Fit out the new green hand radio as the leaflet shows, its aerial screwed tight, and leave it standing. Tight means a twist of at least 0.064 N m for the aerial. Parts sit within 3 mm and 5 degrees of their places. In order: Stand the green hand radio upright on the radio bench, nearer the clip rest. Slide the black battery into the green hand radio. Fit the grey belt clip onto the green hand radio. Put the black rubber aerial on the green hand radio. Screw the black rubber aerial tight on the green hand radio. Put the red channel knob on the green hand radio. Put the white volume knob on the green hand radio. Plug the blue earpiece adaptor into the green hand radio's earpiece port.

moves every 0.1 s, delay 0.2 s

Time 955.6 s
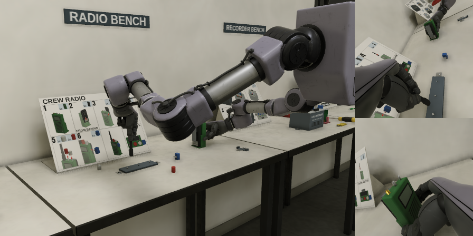C511 R530596636430550449441499581054t515513624i524582626m505582625r488543555l472540551e624546579 L464572558501600503485504401000t516461623i521448625m505445625r488458556l472460551e502543469

Ri501484498m499482495 L545481544501503497500m500506497
Ri501484498m499482495 L545481543500503497500t500490497
Ri501484498m499482495 L546481544499503498500t500489496i500505498m500507497
Ri501484498m499482495 L546482545499503499500t501487495i500506497m500508496
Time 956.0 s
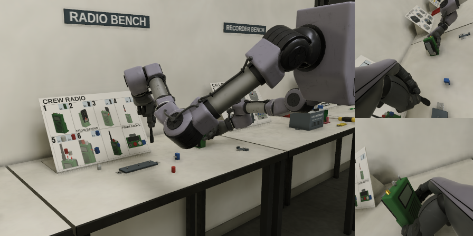C511 R530596636430550449441499581054t515513624i524582626m505582625r488543555l472540551e624546579 L482565576507600505482506402000t516461623i521448625m505445625r488457556l472459551e510554489

Ri501484498m499482495 L545485545499502499500m500509496
Ri501484498m499482495 L544486546t501487495
Ri501484498m499482495 L544487548498500500500t500489496i500504498
Ri501484498m499482495 L543489550498500501500t500491497i500503499m500508497
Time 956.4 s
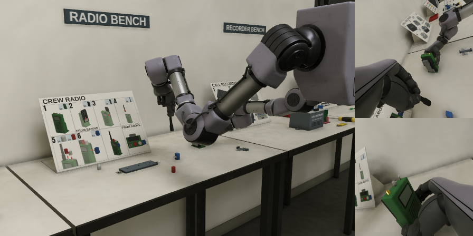C511 R530596636430550449441499581054t515513624i524582626m505582625r488543555l472540551e624546579 L501558595508600504479505402000t516460623i521449624m505445625r488457556l472459551e526558516

Ri501484498m499482495 L543492550499499503500t500489496i500504499m500508496
Ri501484498m499482495 L543493550499497505500t501487495i500505498m500509495
Ri501484498m499482495 L541494546500496505500
Ri501484498m499482495 L538496541500497506500
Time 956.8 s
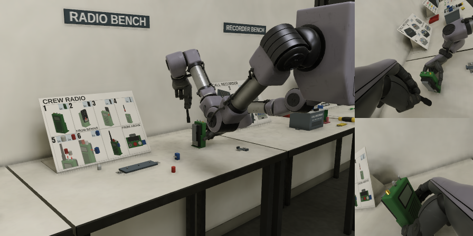C511 R530596636430550449441499581054t515513624i524582626m505582625r488543555l472540551e624546579 L518554615505600502481503402000t516460623i521449624m505446625r488457556l472459551e548553539

Ri501484498m499482495 L530501530500498505500t500487495m500509495
Ri501484498m499482495 L522504520
Ri501484498m499482495 L514505511t500489496i500504499m500509496
Ri501484498m499482495 Lt499492498i500502500m500507497
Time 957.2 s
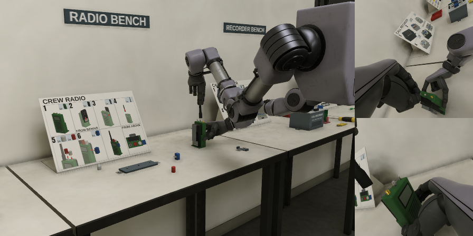C511 R530596636430550449441499581054t515513624i524582626m505582625r488543555l472540551e624546579 L531554629500600501484501401000t516460623i521449624m505446625r488457556l472459551e563547548

Ri501484498m499482495
Ri501484498m499482495
Rt503534492i501484498m499482495 L500501500501500500500m500508496
Ri501484498m499482495
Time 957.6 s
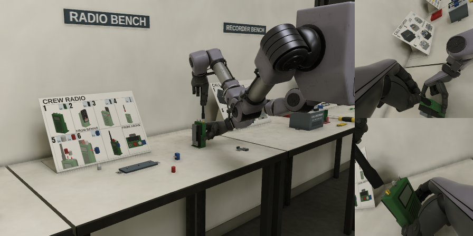C511 R530596636430550449441499581054t515513624i524582626m505582625r488543555l472540551e624546579 L533554630499600502484502401000t515461624i521449625m505445625r488457556l472459551e564547549

Ri501484498m499482495
Ri501484498m499482495 L500500499
Rt502534492i501484498m499482495
Ri501484498m499482495 L500501500500500501500
Ri501484498m499482495 L500503500501500501500
Ri501484498m499482495 L501504500
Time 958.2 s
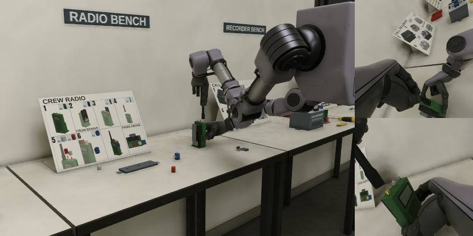C511 R530596636430550449441499581054t515513624i524582626m505582625r488543555l472540551e624546579 L533555630499600503484502401000t515461624i521449625m505445625r488457556l472459551e565548548

Ri501484498m499482495 L501505499501500501500
Ri501484498m499482495 L500505500501500501500
Ri501484498m499482495 L500506500
Ri501484498m499482495 L500507500
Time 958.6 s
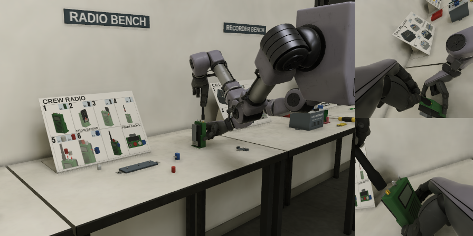C511 R530596636430550449441499581054t515513624i524582626m505582625r488543555l472540551e624546579 L533556630498600504484503401000t515461624i521449625m505445625r488457556l472459551e566549548

Ri501484498m499482495 L500507499
Ri501484498m499482495 L500500500t500491496
Ri501484498m499482495 L501500499t500490496m500509495
Ri501484498m499482495
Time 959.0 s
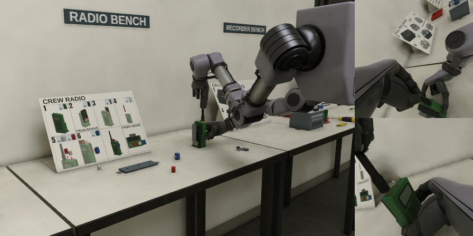C511 R530596636430550449441499581054t515513624i524582626m505581625r488543555l472540551e624546579 L533558631497600505484504401000t515461624i521449625m505445625r488457556l472459551e566549547

Ri501484498m499482495
Ri501484498m499482495
Ri501484498m499482495
Ri501484498m499482495
Ri501484498m499482495 L500500500500505500500
Ri501484498m499482495 L500501499500513500500t500489496
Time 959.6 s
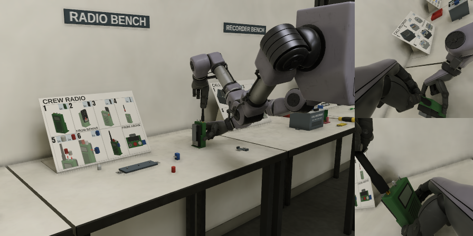C511 R530596636430550449441499581054t515513624i524582626m505582625r488543555l472540551e624546579 L533558630498600504484504401000t515461624i521449625m505446625r488457556l472459551e566550547

Ri501484498m499482495 L499501499500518500500
Ri501484498m499482495 L499501499500520499500i500503499
Ri501484498m499482495 L499501499500520499500t500487495i500504498m500510494
Ri501484498m499482495 L499501499500519500500
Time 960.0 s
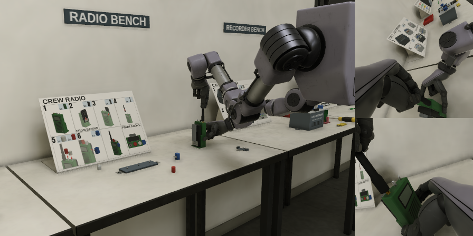C511 R530596636430550449441499581054t515513624i524582626m505582625r488543555l472540551e624546579 L533558630498600505466504406000t516461624i521449625m505446625r488457556l472459551e560548548

Ri501484498m499482495 L499501500500519500500
Ri501484498m499482495 L499501500500519499500i500503499m500511495
Ri501484498m499482495 L498501500500520499500
Ri501484498m499482495 L499501499500519500500
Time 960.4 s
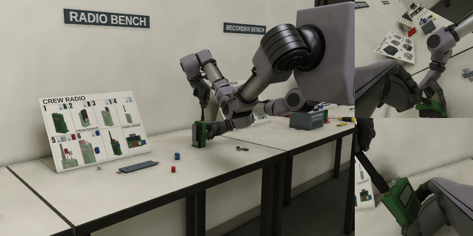C511 R530596636430550449441499581054t515513624i524582626m505581625r488543555l472540551e624546579 L532558630500600505441504419000t516460623i521449624m505445624r488457556l472459551e553543549

Ri501484498m499482495 L499501499501519500500
Ri501484498m499482495 L500501499500519500500
Ri501484498m499482495 L499501500500519500500
Ri501484498m499482495 L499501500500519500500
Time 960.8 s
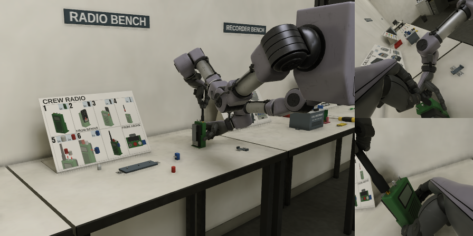C511 R530596636430550449441499581054t515513624i524582626m505581625r488543555l472540551e624546579 L532558630501600506421505439000t516460623i521449624m505446625r488457556l472459551e548537551

Ri501484498m499482495 L499501500500514499500
Ri501484498m499482495
Ri501484498m499482495 L500501499500501500500
Ri501484498m499482495
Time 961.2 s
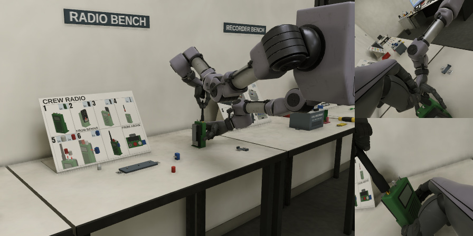C511 R530596636430550449441499581054t515513624i524582626m505581625r488543555l472540551e624546579 L532558630503600505409505458000t516460623i521449624m505446625r488457556l472459551e546529554

Ri501484498m499482495
Ri501484498m499482495 L501498500
Ri501484498m499482495 L501494500
Ri501484498m499482495 L501493500500497500500
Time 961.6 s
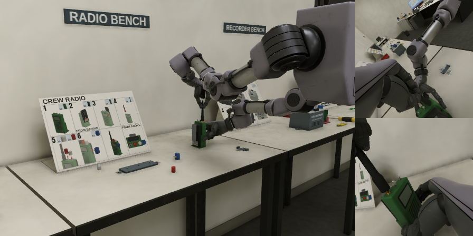C511 R530596636430550449441499581054t515513624i524582626m505581625r488543555l472540551e624546579 L532558630503600505409505458000t516460623i521449624m505446625r488457556l472459551e546530554

Ri501484498m499482495 L501495500500494500500
Ri501484498m499482495 L501499499500490500500
Ri501484498m499482495 L501500499500486500500
Ri501484498m499482495 L501500500500484500500
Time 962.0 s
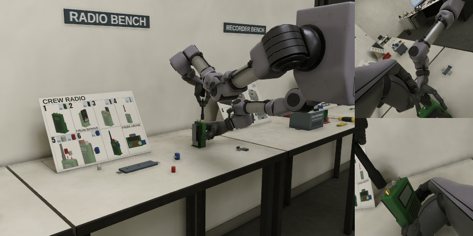C511 R530596636430550449441499581054t515513624i524582626m505581625r488543555l472540551e624546579 L532555630503600505412505453000t516460623i521449624m505446625r488457556l472459551e546532553

Ri501484498m499482495 L501500500500485500500t499488495m500511493
Ri501484498m499482495 L501500499500485500500
Ri501484498m499482495 L501500499500485500500
Ri501484498m499482495 L501501500499485500500
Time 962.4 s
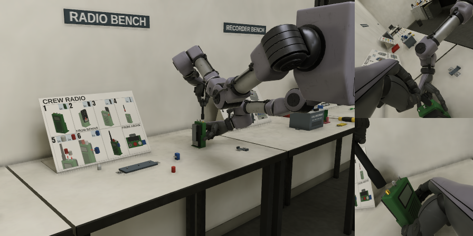C511 R530596636430550449441499581054t515513624i524582626m505581625r488543555l472540551e624546579 L532555630502600506424505435000t516460623i521449624m505446625r488457556l472459551e550539551

Ri501484498m499482495 L501501500499485500500
Ri501484498m499482495 L501500500500484500500
Ri501484498m499482495 L501500499500484501500
Ri501484498m499482495 L501500500500485501500
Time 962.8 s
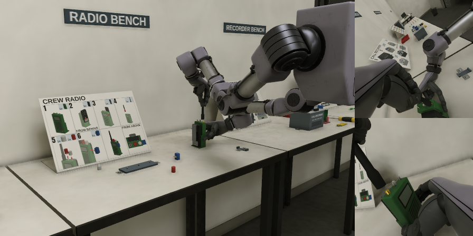C511 R530596636430550449441499581054t515513624i524582626m505581625r488543555l472540551e624546579 L532555630500600505440504420000t515460623i521449624m505446624r488457556l472459551e554544549

Ri501484498m499482495 L501500500500485500500
Ri501484498m499482495 L501500500500485500500
Ri501484498m499482495 L501500499500485500500
Ri501484498m499482495 L501500499500485501500
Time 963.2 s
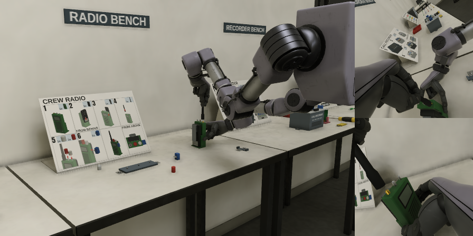C511 R530596636430550449441499581054t515513624i524582626m505581625r488543555l472540551e624546579 L533555630499600505459504409000t515460623i521449624m505446624r488457556l472459551e559547548

Ri501484498m499482495 L501500499499486501500
Ri501484498m498482495 L501501500499489500500
Ri501484498m498482495 L501500501500492500500
Ri501484498m498482495 L501500500
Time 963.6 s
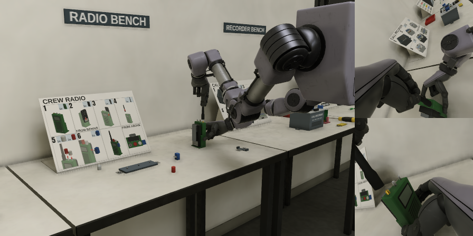C511 R530596636430550449441499581054t515513624i524582626m505582625r488543555l472540551e624546579 L533555630498600504479504402000t515460623i521449624m505446624r488457556l472459551e565548548

Ri501484498m498482495
Ri501484498m498482495
Ri501484498m498482495
Ri501484498m498482495
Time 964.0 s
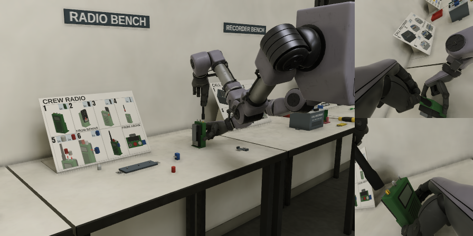C511 R530596636430550449441499581054t515513624i524582626m505581625r488543555l472540551e624546579 L533555630497600504484504401000t515460623i521449624m505446624r488457556l472459551e566549548

Ri501484498m498482495
Ri501484498m498482495 L500501500501500500500
Ri501484498m498482495 L500502501502499500500
Ri501484498m498482495 L499502501503499500500
Ri501484498m498482495 L500502500
Ri501484498m498482495 L500503500501500500500
Ri501484498m498482495 L501505500
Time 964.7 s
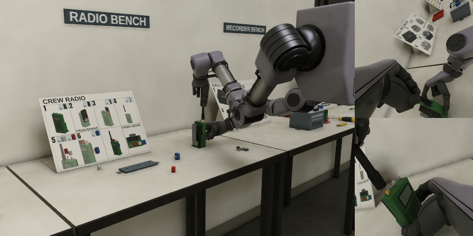C511 R530596636430550449441499581054t515513624i524582626m505581625r488543555l472540551e624546579 L533556631497600507485507401000t515460623i521449624m505446624r488457556l472459551e566550547

Ri501484498m498482495 L500506500
Ri501484498m498482495 L500506500
Ri501484498m498482495 L500506500
Ri501484498m498482495 L500505499
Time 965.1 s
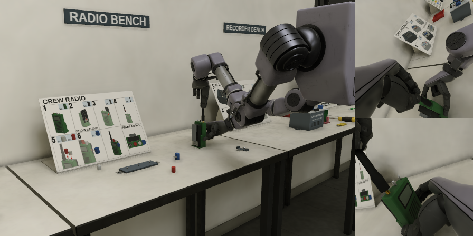C511 R530596636430550449441499581054t515513624i524582626m505581625r488543555l472540551e624546579 L533558631497600508485507401000t515460623i521449624m505446624r488457556l472459551e567551546

Ri501484498m498482495 L500500500
Ri501484498m498482495
Ri501484498m498482495 L500500500
Ri501484498m498482495
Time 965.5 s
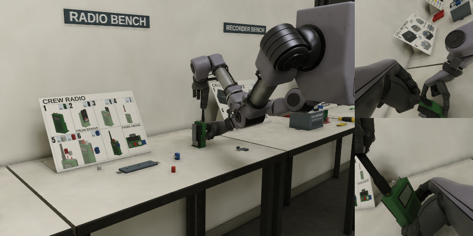C511 R530596636430550449441499581054t515513624i524582626m505582625r488543555l472540551e624546579 L533558631497600508484507401000t515461623i521449624m505446624r488457556l472459551e567551546

Ri501484498m498482495
Ri501484498m498482495
Ri501484498m498482495 L500500500501501500500
Ri501484498m498482495 L500501499501507500500
Ri501484498m498482495 L500501499500515500500
Ri501484498m498482495 L499501500500519500500
Ri501484498m498482495 L499501500500520500500
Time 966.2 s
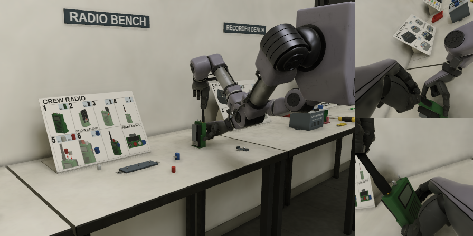C511 R530596636430550449441499581054t515513624i524582626m505581625r488543555l472540551e624546579 L533558631498600509478508403000t515461623i521449624m505446624r488457556l472459551e564551546

Rt501534492i501484498m498482495 L499501499500519500500
Ri501484498m498482495 L500501499500519499500
Ri501484498m498482495 L500501500500520499500
Ri501484498m498482495 L500501500500520500500
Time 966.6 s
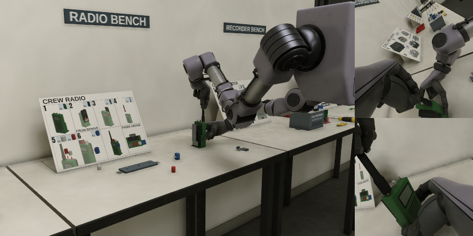C511 R530596636430550449441499581054t515513624i524582626m505581625r488543555l472540551e624546579 L533558630500600509452508412000t515461623i521449624m505446624r488457556l472459551e557548547

Rt502534492i501484498m498482495 L500501500500520500500
Ri501484498m498482495 L500501499500519500500
Ri501484498m498482495 L500501499500519499500
Ri501484498m498482495 L500501500500519499500
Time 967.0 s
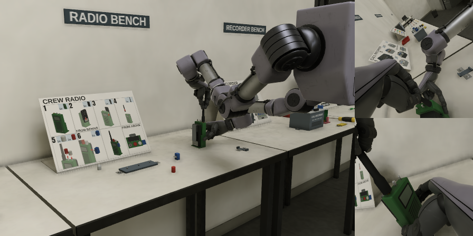C511 R530596636430550449441499581054t515513624i524582626m505581625r488543555l472540551e624546579 L533558630502600509430508429000t515461623i521449624m505446624r488457556l472459551e551542549

Ri501484498m498482495 L500501499500519500500
Ri501484498m498482495 L500501499500519500500
Ri501484498m498482495 L501501500500513500500
Ri501484498m498482495
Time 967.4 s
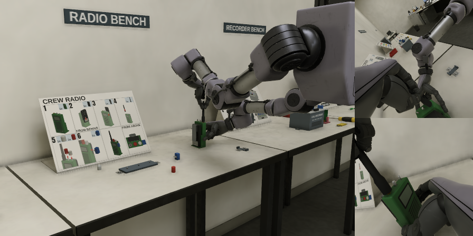C511 R530596636430550449441499581054t515513624i524582626m505581625r488543555l472540551e624546579 L533558630505600508413508451000t515461623i521449624m505446624r488457556l472459551e546534552

Ri501484498m498483496 L501501499
Ri501484498m498482496
Ri501484498m498482495 Lt498490497i500501500m500509496
Ri501484498m498482495 L499501500500499500500t499496499m500503499
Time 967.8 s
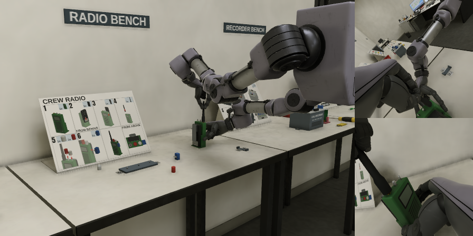C511 R530596636430550449441499581054t515513624i524582626m505581625r488543555l472540551e624546579 L533558630505600507409508458000t515461623i521449624m505446624r488457556l472459551e546532553

Ri501484498m498482495 L498501500500498500500t500501500i500500499m500499500
Ri501484498m498482495 L498501500500496500500i500499500
Ri501484498m498482495 L499501501500492500500t500501500i500499500
Ri501484498m498482495 L500501502495475505500t500501500i500499500m500499500
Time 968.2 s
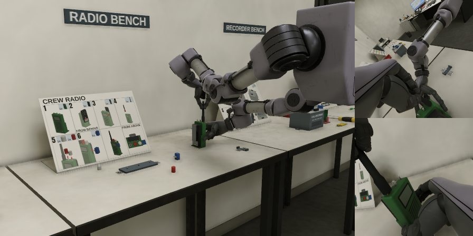C511 R530596636430550449441499581054t515513624i524582626m505582625r488543555l472540551e624546579 L532558630505600508411508456001t516462623i521448624m505444625r488457556l472459551e546532553

Ri501484498m498482495 L502501502489457510500t500503500i500497500m500498500
Ri501484498m498482495 L504500503484447511500t500506500i501490501m500494500r500501502l500501502
R501502499i501484498m498482495 L502500504481444509500t500506500i501486501m500493500r500501505l500501504
Ri501484498m498482495 L499499505480444505500i501487500m500495500r500501505l500501504
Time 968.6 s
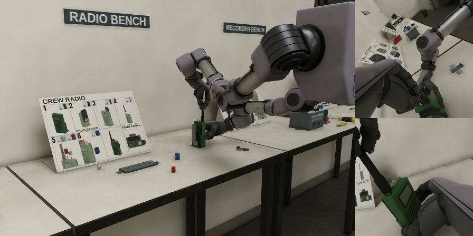C511 R530596635430550449441499581054t515513624i524582626m505582625r488543555l472540551e623545579 L532559631495600494444492418008t515465623i521444624m505441625r488457556l472460552e556539552

Ri501484498m498482495 L498499505480443502500t500502501i500496501r500501505l500501504
Ri501484498m498482496 L497498503487443501500i500501501r500501505l500501504
Ri501484498m498482496 L497498501494443501500m500500501r500501504l500501503
R501501499i501484498m498482495 L498500499498443501500r500501503l500501502
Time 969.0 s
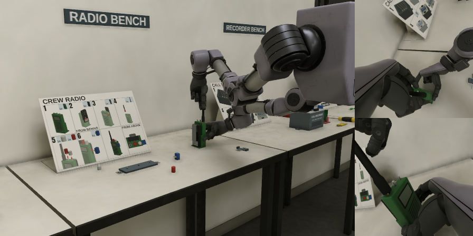C511 R529596636430550449441499581054t515513624i524582626m505581625r488543555l472540551e624545579 L532558631508594468518467407020t515470624i522435626m505436625r489459563l473461557e563533557

Ri501484498m498482495 L497500498499443501500
Ri501484498m498482495 L498500498500443501500
Ri501484498m498482495 L498500498500443501500
Ri501484498m498482495 L499500497499443500500
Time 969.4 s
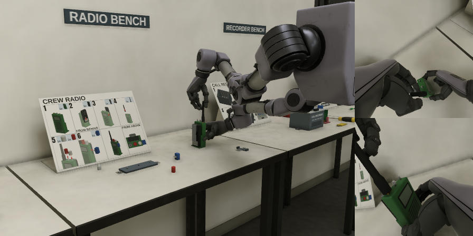C511 R530596636430550449441499581054t515513624i524582626m505582625r488543555l472540551e624546579 L532558631530594482579466450019t515470625i522436626m505436626r489460566l473462559e568533558

Ri501484498m498482495 L499500497499443500500
Ri501484498m498482495 L500500497499443500500
Ri501484498m498482495 L501500497499446500500
Ri501484498m498482495 L500500497499464501500
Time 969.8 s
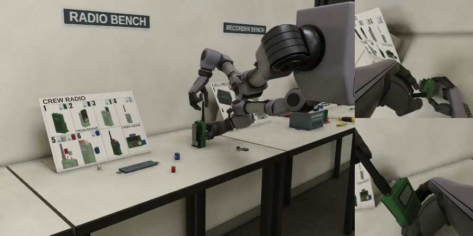C511 R530596636430550449441499581054t515513624i524582626m505582625r488543555l472540551e624546579 L532558631534594509591465523019t515470625i522436626m505436626r489460566l473462559e568527560

Ri501484498m498482495
Ri501484498m498482495 L500500499500497500500
Ri501484498m498482495
Ri501484498m498482495
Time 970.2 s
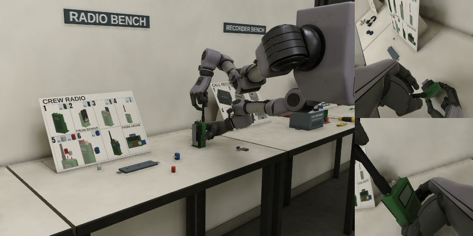C511 R530596636430550449441499581054t515513624i524582626m505582625r488543555l472540551e624546579 L531558631529594518579466551019t515470625i522436626m505436626r489460566l473462559e567523561

Ri501484498m498482495
Ri501484498m498482495
Ri501484498m498482495
Ri501484498m498482495
Ri501484498m498482495
Ri501484498m498482495
Ri501484498m498482495
Ri501484498m498482495
Ri501484498m498482495 L501501499t500497500i500504500m500504500
Ri501484498m498482495 L502501500500501500500t500495500i499506500m500506500
Ri501484498m498482495 L502500500499503500500t500495500i499506500m500506500
Ri501484498m498482495 L501499501500506500500t500495500i499507500m500506500
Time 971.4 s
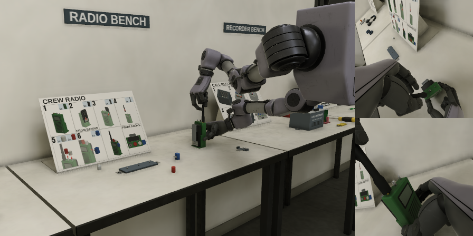C511 R530596636430550449441499581054t515513624i524582626m505582625r488543555l472540551e624546579 L532558631529594518579466551015t515468625i522438626m505438626r489460566l473462559e567524561

Ri501484498m498482495 L500500501500516500500t500495500i499507500m500506500
Ri501484498m498482495 L500501502500536500500t500500499m500506499
Ri501484498m498482495 L500501503500552500500t500494498i500505498m500502498
Ri501484498m498482496 L501501503501558499500t501486495i499508496m500504497r500500497l500500498
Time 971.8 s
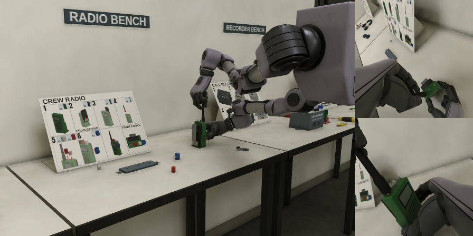C511 R530596636430550449441499581054t515513624i524582626m505581625r488543555l472540551e624546579 L532558631532594513587466537005t515465625i521444627m505446626r489460566l473462559e568526560

Ri501484498m498482496 L502501503501559499500t501479492i499510495m500506496
Ri501484498m498482495 L502500502501560500500i499511495r500500497l500500497
Ri501484498m498482495 L502500502501559500500i499512495m500507496r500500497
Ri501484498m498482495 L503500502501560500500t501484494i499511496m500506497l500500498
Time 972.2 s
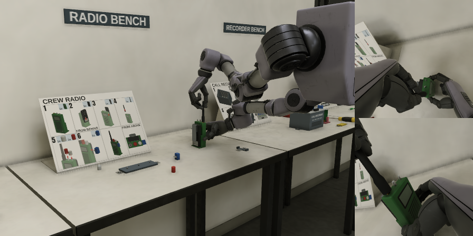C511 R530596636430550449441499581054t515513624i524582626m505582625r488543555l472540551e624546579 L532558632531594486586465462001t516462624i521445626m505447624r489460563l473462557e568532558

Ri501484498m498482495 L503500501501559499500t501482493i499512495m500507497r500500497l500500498
Ri501484498m498482495 L504500500501560499500r500499497l500500498
Ri501484498m498482495 L503500499500560499500l500499498
Ri501484498m498482496 L504500499500559499500m500506497r500499497l500499498
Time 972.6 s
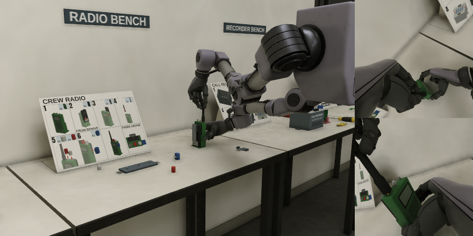C511 R530596636430550449441499581054t515513624i524582626m505582625r488543555l472540551e624546579 L533558631510594468528466410000t516462624i521445626m505447624r489460560l473462554e564533557

Ri501484498m498482496 L503500498500559499500
Ri501484498m498482496 L503500497500560499500
Ri501484498m498482495 L502500497500559499500r500499499l500499499
Ri501484498m498482495 L502500496500559499500
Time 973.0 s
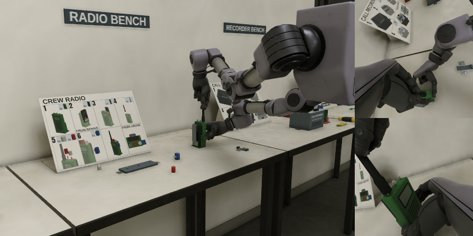C511 R530596636430550449441499581054t515513624i524582626m505581625r488543555l472540551e624546579 L533558631483594471451467420000t516462624i521446625m505448624r488459556l473461552e559527559

Ri501484498m498482495 L501500496500548499500
Ri501484498m498482496 L501500498500527500500
Ri501484498m498482496 L500500499500508500500t500484494i499511496m500505498r500499500l500499499
Ri501484498m498482496 Lt499488496i499509497m500503499
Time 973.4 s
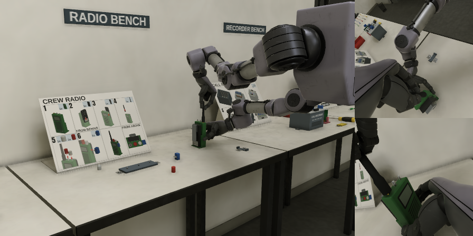C511 R530596636430550449441499581054t515513624i524582626m505581625r488543555l472540551e624546579 L533558631469595491409468474000t516462624i521446625m505448624r488458556l472460551e557518561

Ri501484498m498482495
Ri501484498m498482495
Ri501484498m498482495 Lt500490497i499507497m500502499
Ri501484498m498482496 L501500500499497500500t500496499i500503499m500501500
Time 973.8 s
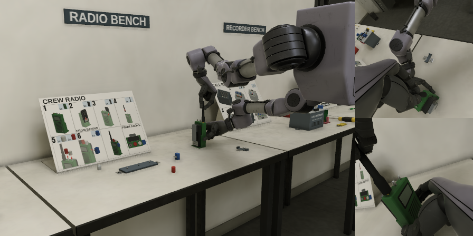C511 R530596636430550449441499581054t515513624i524582626m505581625r488543555l472540551e624546579 L533558631469595492408468476001t515462624i521445626m505448625r488457556l472459551e557518561

Ri501484498m498482496 L501500500499492500500t500501500i500499500m500499500
Ri501484498m498482496 L500500501500474501500
Ri501484498m498482495 L499500502500455501500i500499500m500499500
Ri501484498m498482495 L499501503499443500500t500500499i500499500m500499500
